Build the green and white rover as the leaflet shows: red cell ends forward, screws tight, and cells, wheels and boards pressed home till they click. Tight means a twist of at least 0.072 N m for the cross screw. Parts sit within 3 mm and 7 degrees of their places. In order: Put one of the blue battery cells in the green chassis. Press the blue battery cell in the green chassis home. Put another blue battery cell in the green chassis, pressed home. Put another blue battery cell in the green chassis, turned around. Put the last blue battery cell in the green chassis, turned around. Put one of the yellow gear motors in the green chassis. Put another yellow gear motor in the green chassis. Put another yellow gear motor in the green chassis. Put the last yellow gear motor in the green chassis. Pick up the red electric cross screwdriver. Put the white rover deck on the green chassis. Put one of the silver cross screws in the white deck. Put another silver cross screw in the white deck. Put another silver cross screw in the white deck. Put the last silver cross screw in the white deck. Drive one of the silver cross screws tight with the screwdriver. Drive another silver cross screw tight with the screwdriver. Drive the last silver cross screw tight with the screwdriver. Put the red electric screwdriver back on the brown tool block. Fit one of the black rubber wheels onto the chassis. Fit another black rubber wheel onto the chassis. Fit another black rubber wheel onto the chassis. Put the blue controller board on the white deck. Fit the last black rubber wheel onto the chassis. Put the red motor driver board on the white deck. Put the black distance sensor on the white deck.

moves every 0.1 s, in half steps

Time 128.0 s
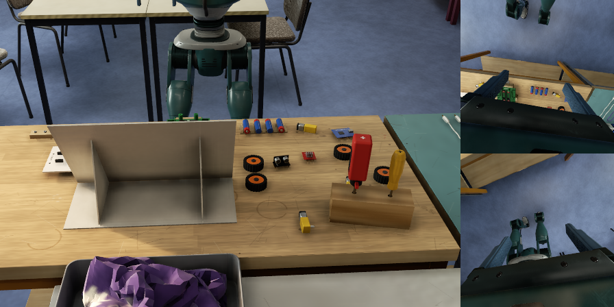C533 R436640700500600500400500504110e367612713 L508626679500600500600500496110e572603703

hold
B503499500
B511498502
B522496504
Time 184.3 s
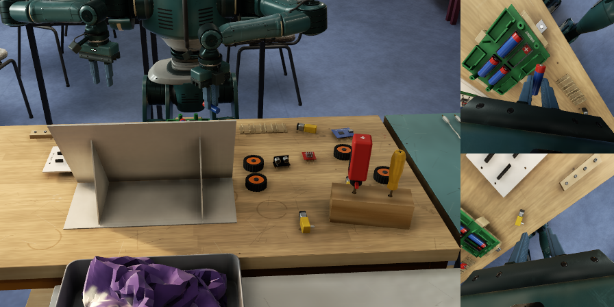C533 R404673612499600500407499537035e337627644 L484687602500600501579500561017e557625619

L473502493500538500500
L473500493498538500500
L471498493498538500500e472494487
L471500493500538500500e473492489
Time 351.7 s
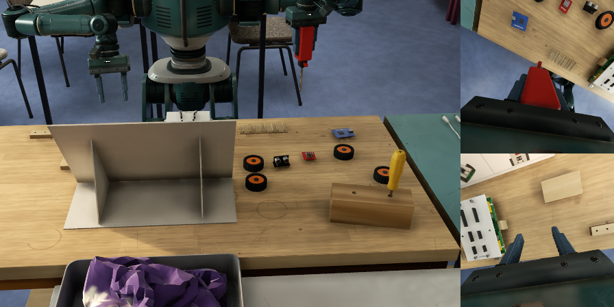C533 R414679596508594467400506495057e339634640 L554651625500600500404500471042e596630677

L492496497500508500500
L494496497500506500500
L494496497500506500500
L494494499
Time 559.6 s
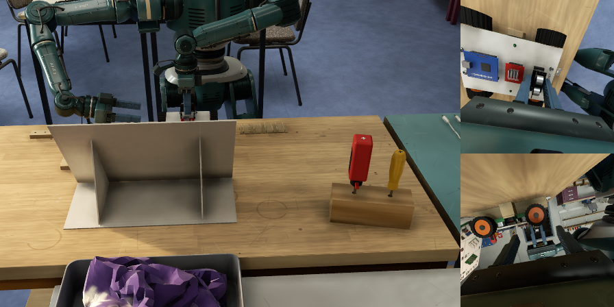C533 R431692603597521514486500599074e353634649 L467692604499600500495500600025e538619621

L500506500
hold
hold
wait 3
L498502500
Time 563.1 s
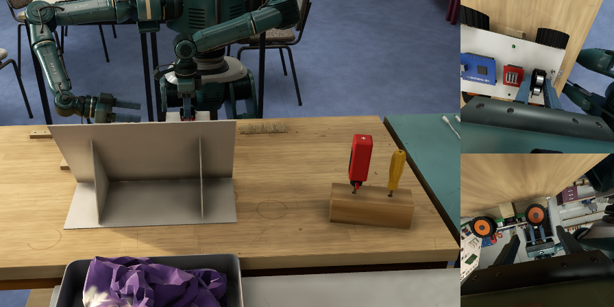C533 R431692603597521514486500599074e353634649 L467695604499600500495500600025e537621621

L500508498
L500510498
L500512498
L500514498
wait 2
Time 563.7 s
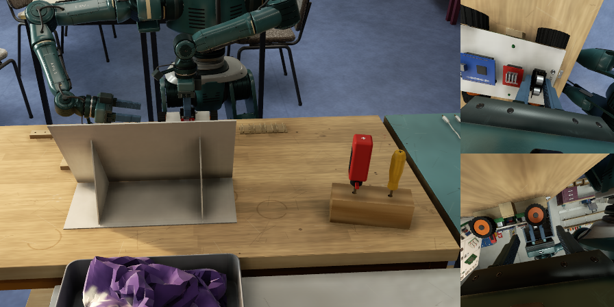C533 R431692603597521514486500599074e353634649 L467695604500600500495500600025e537621621

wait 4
L500512498
L500510498
L500508498
L500506498
L501504496
L501502496
L500500498
L500498498
L500496498
hold
hold
hold
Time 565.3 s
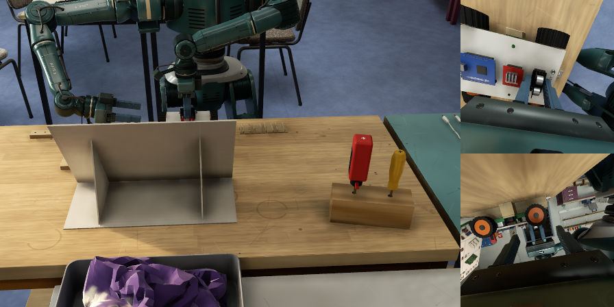C533 R431692603597521514486500599074e353634649 L467695604500600500495500600025e537621621

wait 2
L500500498500500500500
L498502498500500500515
L498502500500500500506
hold
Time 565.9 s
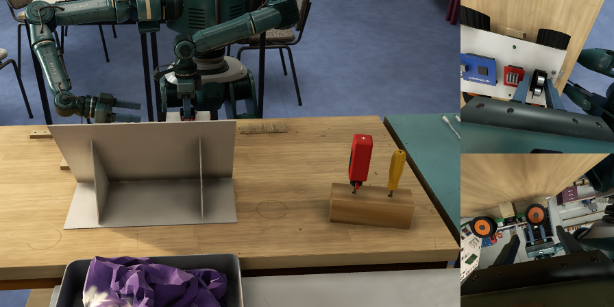C533 R431692603597521514486500599074e353634649 L467695604500600500495500600031e537621621

L502502502
hold
hold
hold
R498498502500500500504 L500494500
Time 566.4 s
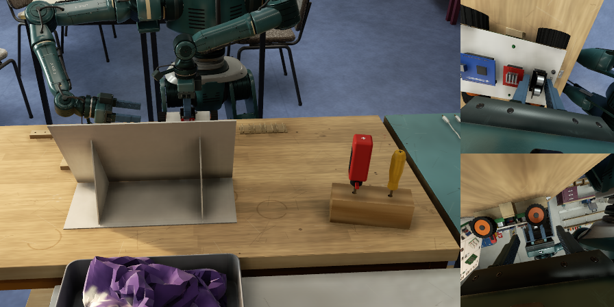C533 R431692603597521514486500599074e353634649 L467695604500600500495500600031e537621621

R494494501 L500486500
R489492502 L500476500
R487490504500500500504 L500470502
R485490503 L500468502
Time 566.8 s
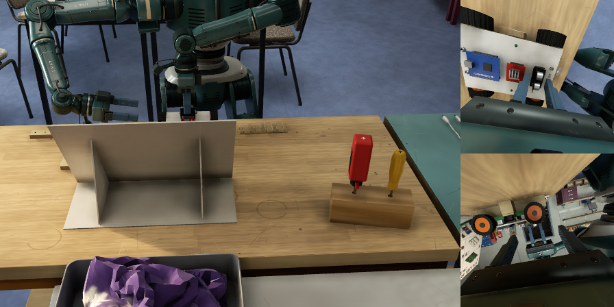C533 R429691604597521514486500599082e353632650 L467690604500600500495500600031e538618621

R485490503500500502503 L500468500
R486490501 L502466498
R486490501500500502503 L508462499500500502508
R486490501 L520462500500502510500
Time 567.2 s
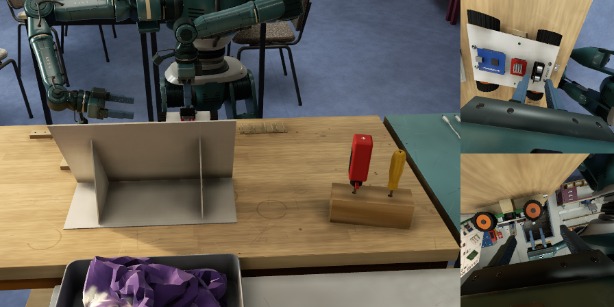C533 R426688604596522514486500599088e353630652 L468682604499600500496500600037e539615622

R487490504500500500504 L537466496501502518520
R487490504 L558476496499502526500
R487490504500500500503 L574484497498504532519e630512525
R487490504 L582486498500506536500e637522539
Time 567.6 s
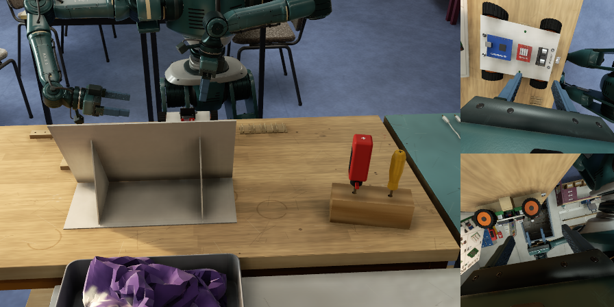C533 R423686605596522514486500599095e352628654 L481677603478598499498500600065e560615625

R487488504500500502503 L582484498500506536516
R487488504 L576490497500504536500
R487488504500500500503 L567498498502504537511
R487490504500500500500 L563508499504504537500
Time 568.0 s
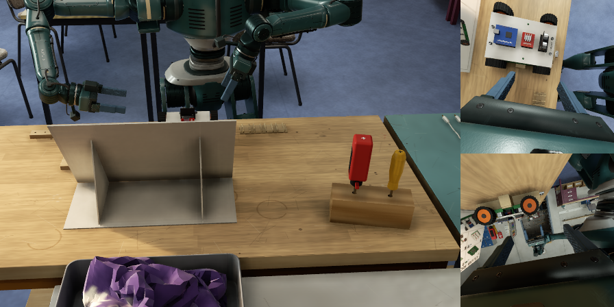C533 R420684606596523514486500599101e352626656 L496676603453588501502500600086e586624636

R486490501500500502504 L559512498502506537510
R485490503 L559512498502504537500
R485490503500498500503 L559512498502504537510
R485490503 L559512498502504537500
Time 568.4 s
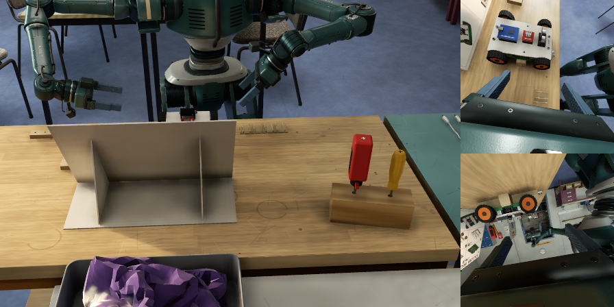C533 R417682606596524514485500599108e352624658 L509678603431572503505500600105e600637650

R486490501500500500500 L557512498502504535505
R489492502 L547508498501504529500
R492494501 L535504500500504522500
L516502499
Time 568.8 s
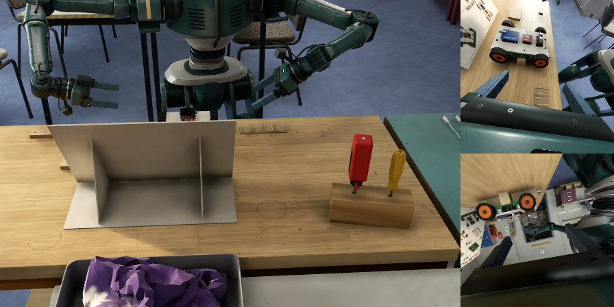C533 R415680607596524514486500599108e352623659 L518680602418557506507501600110e606645660

hold
L500500500500500500500
hold
hold
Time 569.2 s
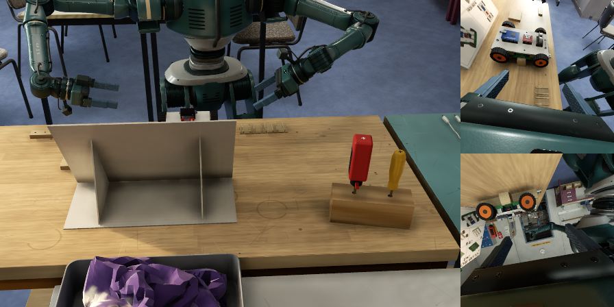C533 R415680606596524514486500599108e352623659 L518680602418557506507500600110e606646661

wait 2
R500500502500500502500
hold
R500500500
hold
